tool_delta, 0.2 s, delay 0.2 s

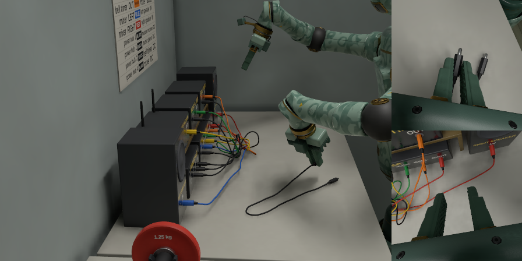R 165 367 1944, -45 89 6, 13 0 99, 30. L 325 562 1468, 35 87 35, 71 0 -71, 11. Base. Camera 622, -1 30 95, 100 4 0

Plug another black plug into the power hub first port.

R500500500 L479476441527501454489
